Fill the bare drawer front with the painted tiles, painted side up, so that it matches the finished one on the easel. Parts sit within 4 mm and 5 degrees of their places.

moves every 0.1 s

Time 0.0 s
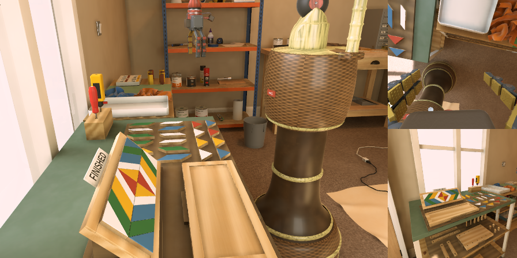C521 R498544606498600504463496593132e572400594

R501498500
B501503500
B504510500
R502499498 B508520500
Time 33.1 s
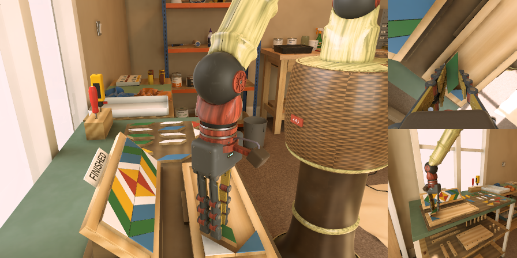C521 R514592368503600504561495579027e562451422

R500502501
R499504501
R500504501
R500503501
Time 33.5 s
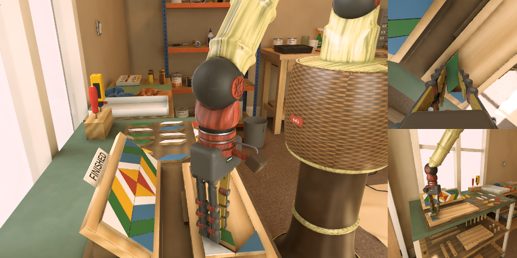C521 R514594368503600504561495579027e562453422

R501502501
R501501501
hold
R501499501
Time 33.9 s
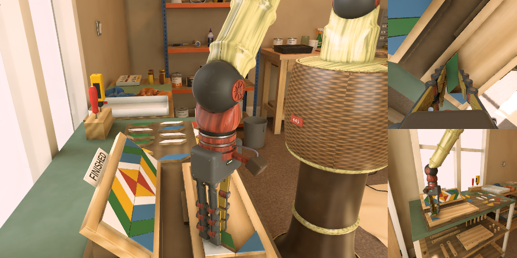C521 R514595368503600504561495579027e561454422

R501499500
hold
hold
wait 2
R500498501
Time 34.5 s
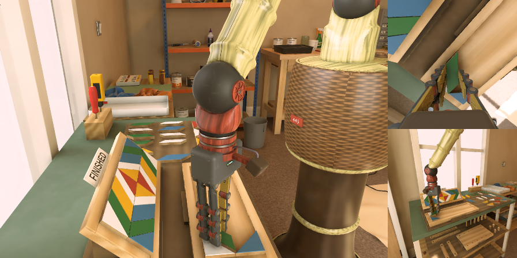C521 R514595367503600504561495579027e562454421

hold
R500498502
hold
hold
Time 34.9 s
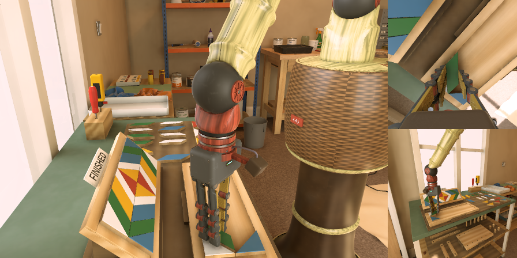C521 R513595368503600504561495579027e561454421

hold
R501498501500501501515
R501498501500501501506
hold
hold
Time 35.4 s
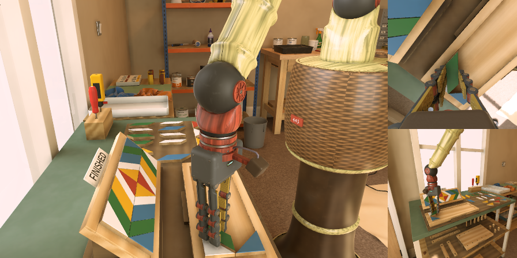C521 R514595367502600504562496579029e562454421

hold
hold
R500496503
R500492506
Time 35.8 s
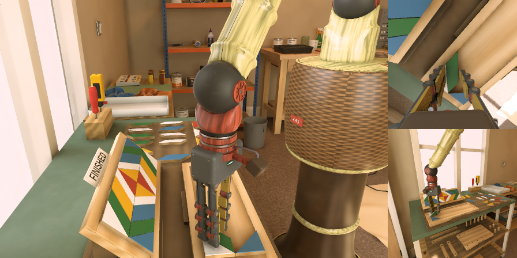C521 R514595368502600504562495579033e562454421

R501488515499499500500
R501486529499498500500
R501488543500496500500
R500492553500495500500
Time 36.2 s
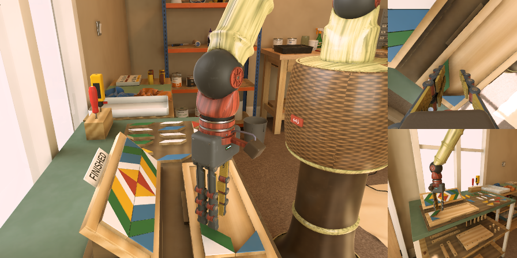C521 R513591378502600503559496580033e561446427

R499496559500493499503
R496499562501493499500
R494499562501493500500
R494500561501493500500
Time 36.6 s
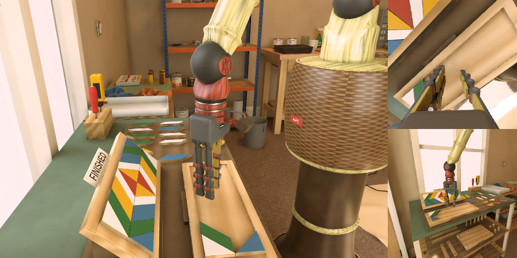C521 R511591402502600503551496586033e558439439

R493498559501493500500
R491498557501493500500
R489499557501493500500
R488498558501493500500
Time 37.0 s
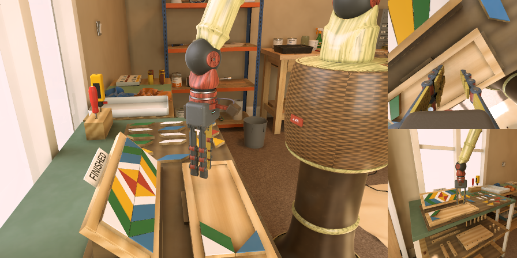C521 R507591425502600504543496590036e554435452

R486497558501493500500
R485495558500493500500
R484497557501493500500
R481498556501493501500
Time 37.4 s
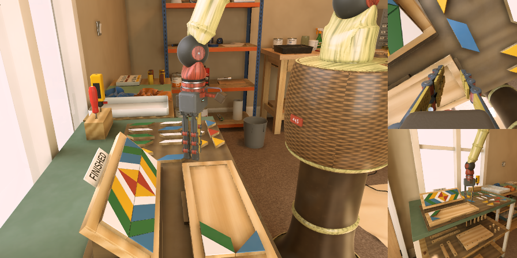C521 R500590448502600503534496594036e549432465

R479500556501493501500
R477499557501493500500
R476497556501493500500
R475496554501493500500
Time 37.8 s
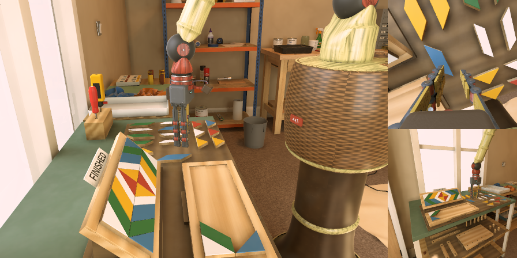C521 R490590470501600504524496597036e544433479

R476498552501493500500
R473500550501493501500
R471500549500493501500
R469500548500493501500
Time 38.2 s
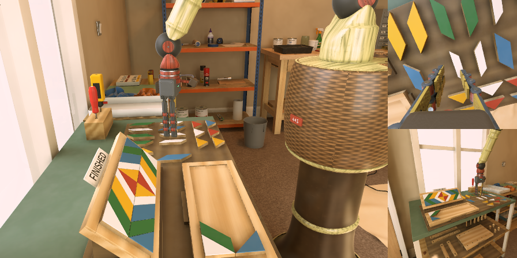C521 R479590490501600504514496599036e539436491

R470500548501493500500
R470500548501493501500
R469499549501493501500
R466499550501493501500
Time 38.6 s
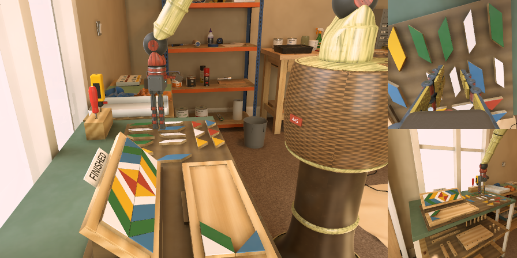C521 R466591510500600503504497600036e534443503

R464499549501493501500
R464499546501493501500
R467500541501494500500
R472503535501493500500
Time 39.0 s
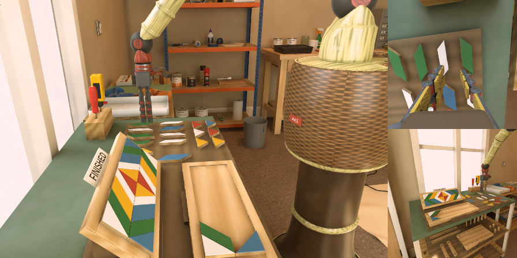C521 R450591529500600504495496600036e528453513

R479508527501494501500
R488509517501496502500
R495507507500498501500
R499502502500499501500
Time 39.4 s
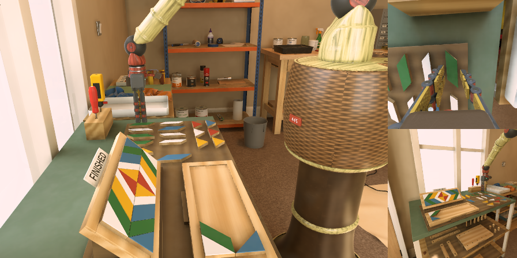C521 R444595537500600504488496599036e525461517

hold
hold
hold
R502499499
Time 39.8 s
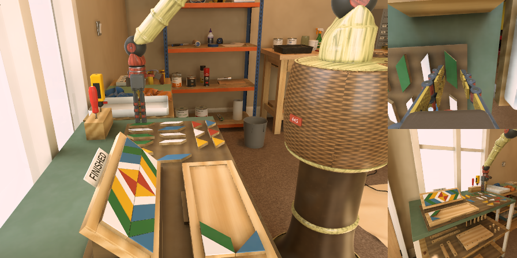C521 R443596537499600504488496599036e525461518

hold
R502499498
R502498497
hold
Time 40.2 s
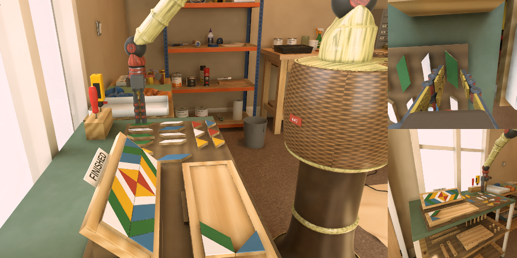C521 R443596537499600504488496599036e525461517

hold
hold
R502503499
R501507499500499500500
R501509499
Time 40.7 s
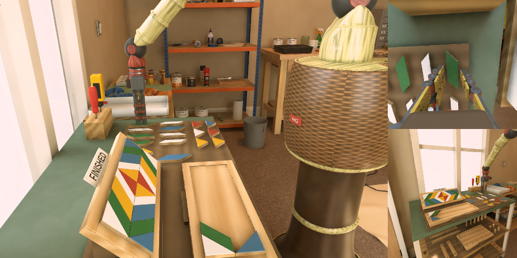C521 R444598536500600504488496599036e525463517

R500505500
R501503500
R501501500
hold
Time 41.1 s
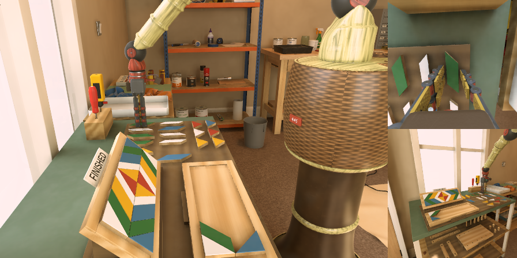C521 R443600536500600504487496599036e524465517

hold
R501498499501500500483
hold
hold
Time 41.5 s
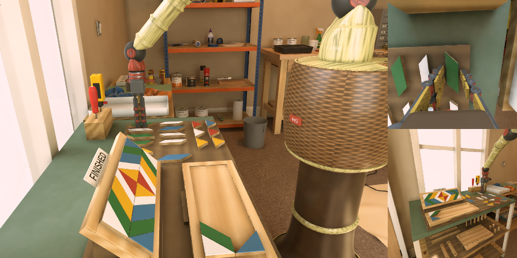C521 R443600536500600505487495599036e524465517

hold
hold
hold
hold
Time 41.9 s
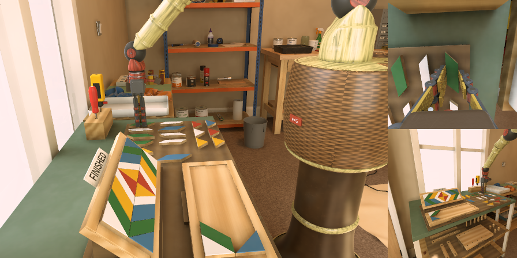C521 R443600536500600505487495599027e524465517

hold
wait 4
R502497500
hold
hold
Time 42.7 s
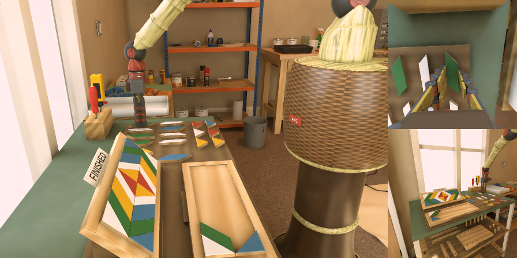C521 R443600536500600505487495599027e524465517

hold
hold
R501491499
R502484496
R509474489500499501500
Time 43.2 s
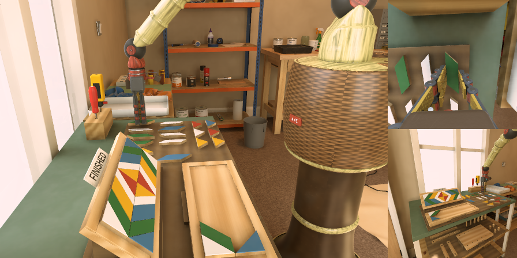C521 R443597536499600505487495599027e525463517

R519471480500497500500
R530477469500495500500
R538488461500493499500
R542499455499493499500
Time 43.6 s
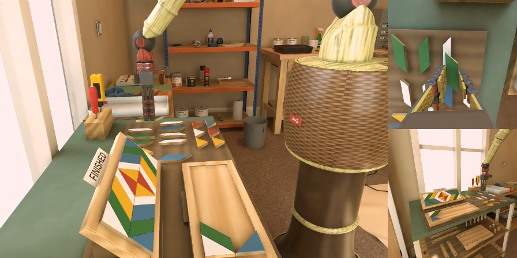C521 R456590523498600505480495598027e531449511

R540500452499493499500
R538500450499493499500
R536498449500493499500
R535497448500493499500
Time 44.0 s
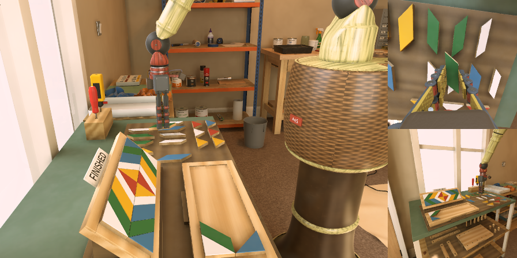C521 R470590503498600505471495595027e536440500

R535497447500493499500
R533496448499492500500
R531494450499492500500
R532496451499493499500
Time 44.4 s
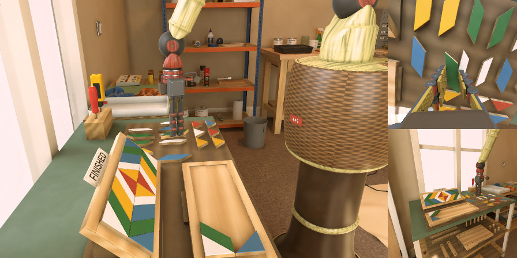C521 R483589482498600505461495592027e542434488

R532499450499493499500
R531501449499493499500
R527500448499493500500
R525499446499493500500
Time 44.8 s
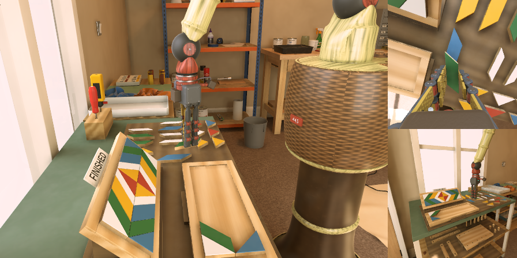C521 R494590461498600504452495588027e547432475

R525498445499493500500
R525497444499493500500
R526497443499492500500
R525496444499492499500
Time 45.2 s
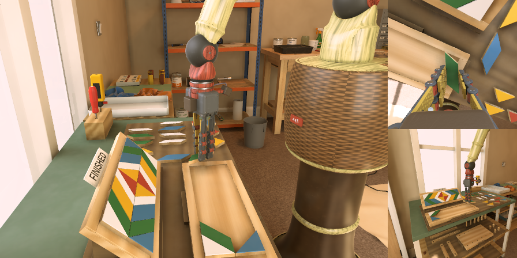C521 R504589438497600504443495582027e553431461

R523496444499493499500
R522497444499493499500
R522498442499493500500
R519497442499493500500
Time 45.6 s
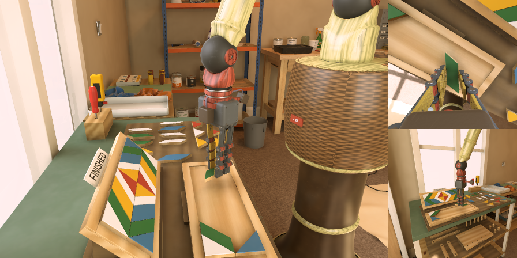C521 R513589414497600504435495576027e560432447

R515496442499493500500
R513497443499493499500
R513498444499493500500
R513499443499493500500
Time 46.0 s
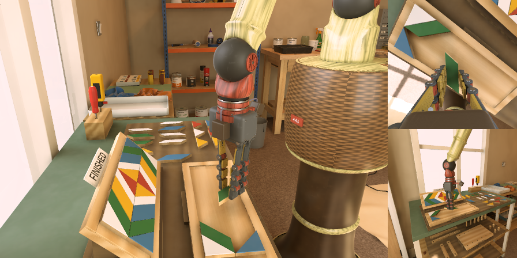C521 R519588391497600504428495569027e565436435

R513499443499493500500
R510501448498493500500
R508503457498493500500
R505505471499494500500
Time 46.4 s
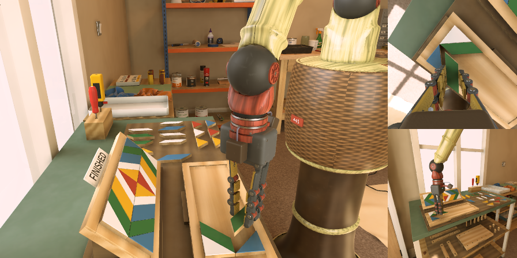C521 R522590370497600503422495562027e569443424

R502505482499496500500
R501502493
hold
R501497501
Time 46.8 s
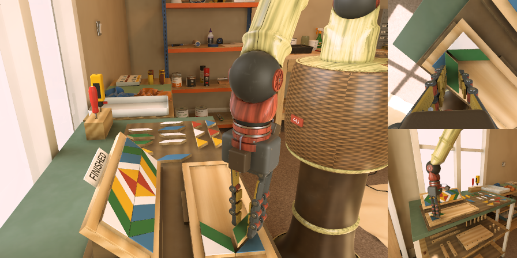C521 R523591367497600502420496560027e569446422

hold
hold
hold
hold
R499498503
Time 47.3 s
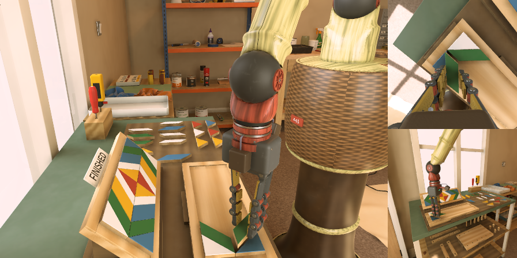C521 R523592367497600502420496560027e569446422

hold
R500498503
hold
hold
hold
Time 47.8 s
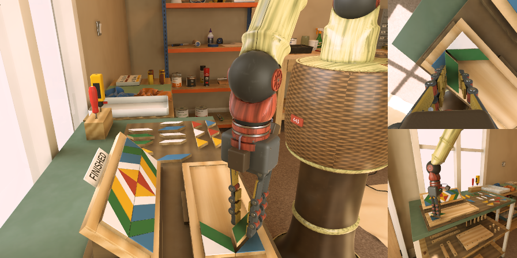C521 R522592367497600502420496560027e569446422

R501499501
R501502502
R501504502
R501505502
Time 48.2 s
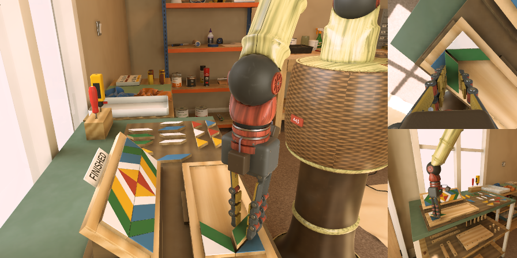C521 R522593367497600503420496560027e569446422

R501504502
R501504502
R501502501
R500500500
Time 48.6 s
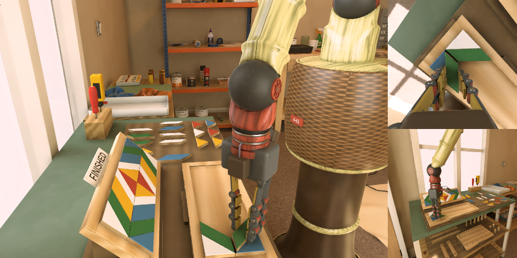C521 R523595367497600503420496560027e569448421

R499498499
hold
R499498500
hold
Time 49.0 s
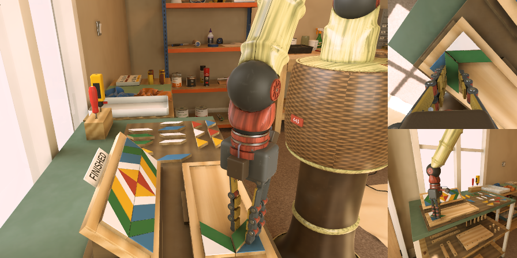C521 R522595367497600503420496560027e568449421

hold
hold
R501498502500500500515
R501498502500500500506
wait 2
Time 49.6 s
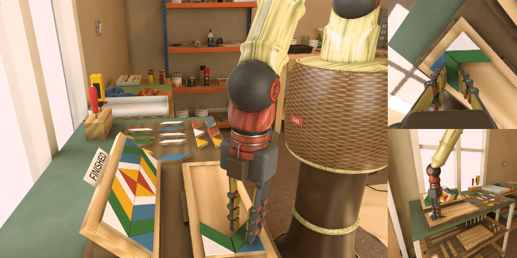C521 R522595367497600503420496560032e568449421

hold
hold
hold
hold
R500496502
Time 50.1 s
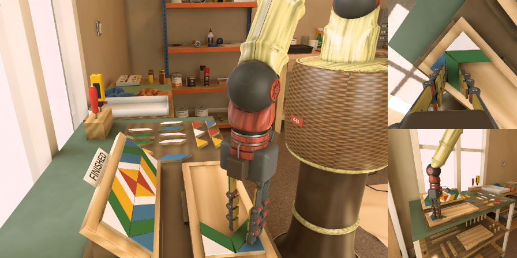C521 R522595367497600503420496560033e568449421

R499492504
R497488512500501500500
R493486525500503500500
R489488540500506500510
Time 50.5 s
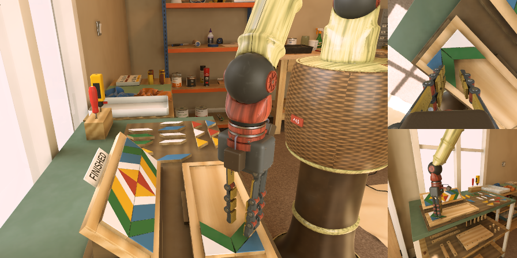C521 R521592371497600503421496561033e568445424

R485493551500510500500
R484498557500512500500
R483499557500513500500
R483498555500513500500
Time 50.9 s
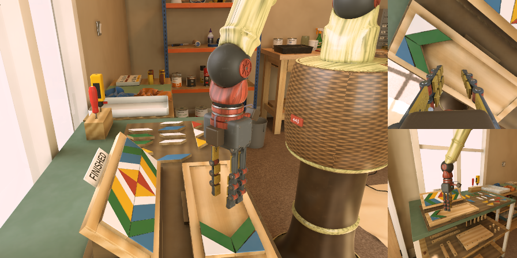C521 R514591393497600502431496573043e563439435

R482499555501513500500
R481500555501512500500
R481502555501512500500
R480500554501513501500
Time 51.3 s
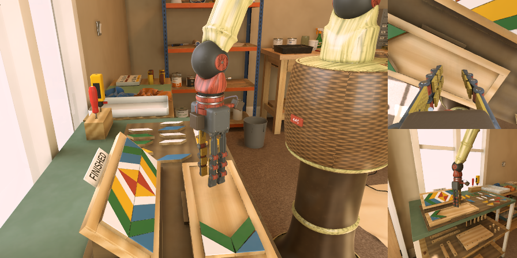C521 R506591415498600503445497584043e556436447

R480499554501513500500
R477497553501513500500
R476496554500513500500
R476497555501513501500
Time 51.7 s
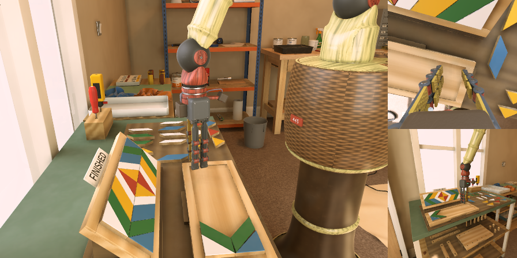C521 R498591437499600503461497592043e550435459

R474498556501512501500
R473500552501512500500
R473504541501513500500
R477508527501512500500
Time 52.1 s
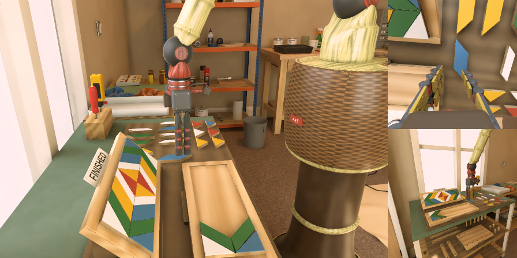C521 R487592457499600504478496598043e544436471

R485510513501508501500
R491507504500505501500
hold
R500499500
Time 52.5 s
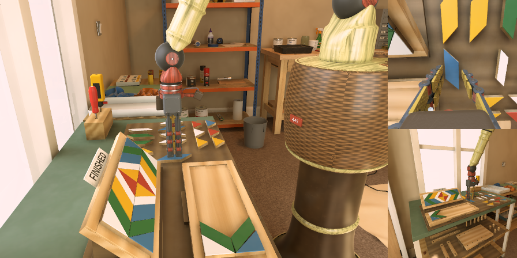C521 R483595461500600504487496599043e541440473

hold
hold
R499503501
R498508500
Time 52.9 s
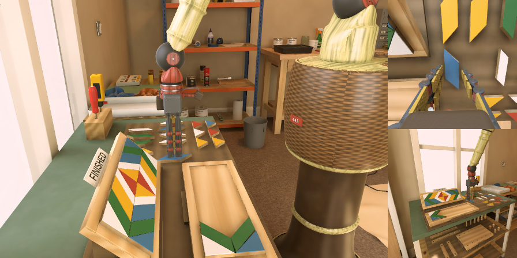C521 R483596461499600504487496599043e540441473

R499509500500501500500
R500507500
R500503500
R501501501
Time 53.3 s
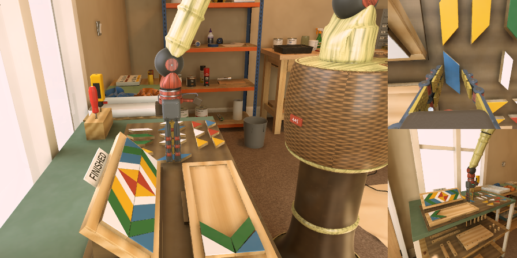C521 R482600460500600504488496599043e539444472

hold
R501499501500500500484
hold
hold
hold
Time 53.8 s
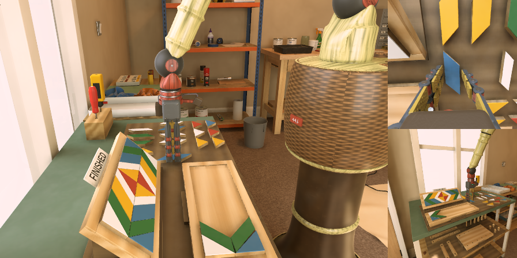C521 R482600460500600504488496599043e539444472

hold
hold
hold
hold
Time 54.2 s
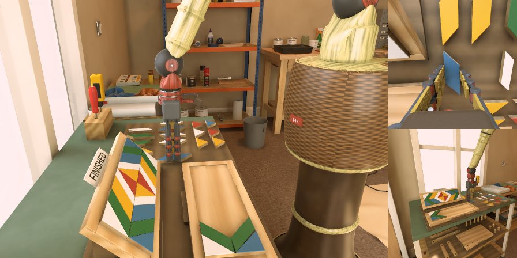C521 R482600460500600504488496599034e539444472

hold
R501498501500500500492
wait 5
R501493501
R503487500500499500500
R510477500500497501500
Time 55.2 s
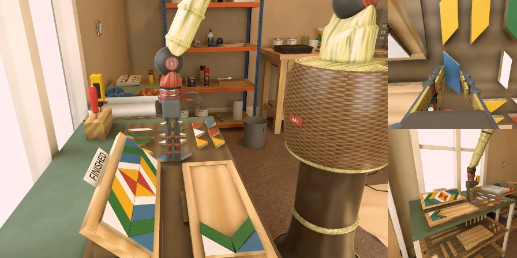C521 R482598460499600504487496599034e540442473

R519472497500495500500
R528475484500492500500
R534485469500489499500
R535494457501487499500
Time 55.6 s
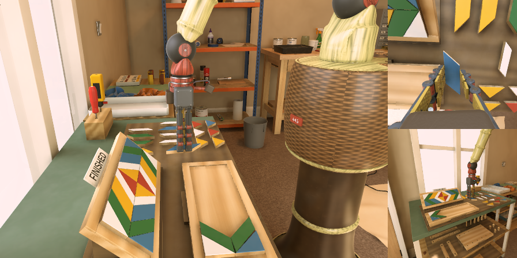C521 R492589454498600504477496597034e547433469

R532497452500487499500
R527499450500487499500
R523500451499487500500
R520500450499487500500
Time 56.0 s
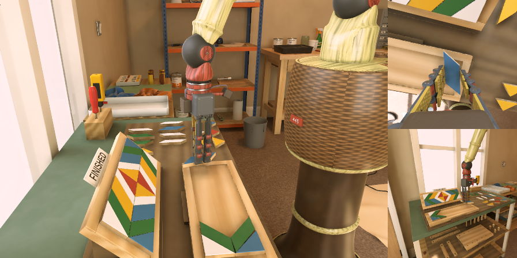C521 R503589434498600505460494591034e554432457

R520500450499487500500
R520499450499487499500
R518498450499487500500
R518497450499487500500
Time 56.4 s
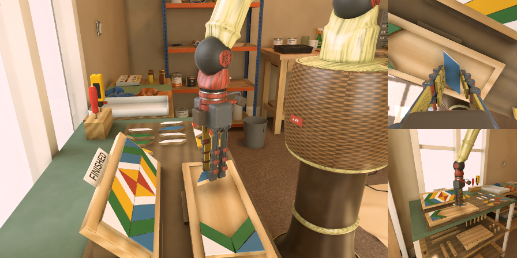C521 R510589413497600505444495582034e559434445

R518499451499487500500
R516498450499488499500
R515498451499488499500
R513499456499487500500
